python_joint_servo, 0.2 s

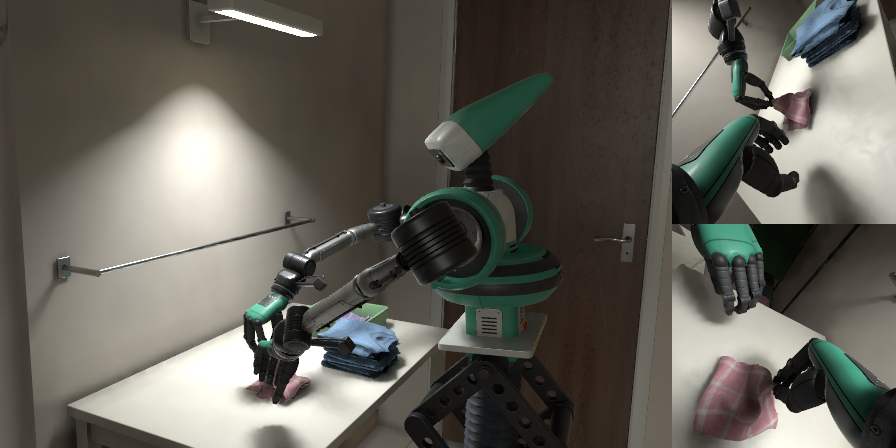R joints 86 6 -100 80 75 -38 13, 461 193 907, 2 6 -100, 39 92 6, 0, tips 15 33 124, 22 46 124, 5 45 124, -13 47 122, -28 49 109. L joints 54 109 -85 127 -42 16 91, 346 334 900, 30 -1 -95, -54 82 -18, 44, tips 15 -17 124, 21 -76 126, 4 -76 126, -13 -77 121, -27 -78 109. Torso joints 294. Base. Camera -242 1321 1414, 42 -90 -15, -91 -42 1
right.servo_j([1.500, 0.101, -1.744, 1.392, 1.313, -0.667, 0.230])
right.gripper.move(0.000)
right.move_thumb(0.015, 0.033, 0.124)
right.move_index(0.022, 0.046, 0.124)
right.move_middle(0.005, 0.045, 0.124)
right.move_ring(-0.013, 0.047, 0.122)
right.move_little(-0.028, 0.049, 0.109)
left.servo_j([0.937, 1.898, -1.480, 2.225, -0.738, 0.282, 1.582])
left.gripper.move(0.044)
left.move_thumb(0.015, -0.017, 0.124)
left.move_index(0.021, -0.076, 0.126)
left.move_middle(0.004, -0.076, 0.126)
left.move_ring(-0.013, -0.077, 0.121)
left.move_little(-0.027, -0.078, 0.109)
torso.move(0.294)
base.move(0.000, 0.000, 0.000)

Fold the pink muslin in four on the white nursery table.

right.servo_j([1.519, 0.145, -1.781, 1.514, 1.082, -0.683, 0.590])
right.move_thumb(0.016, 0.046, 0.119)
right.move_index(0.020, 0.039, 0.121)
right.move_middle(0.005, 0.044, 0.124)
right.move_little(-0.028, 0.050, 0.109)
left.servo_j([0.937, 1.894, -1.484, 2.222, -0.738, 0.280, 1.579])
left.move_little(-0.027, -0.079, 0.109)
torso.move(0.295)
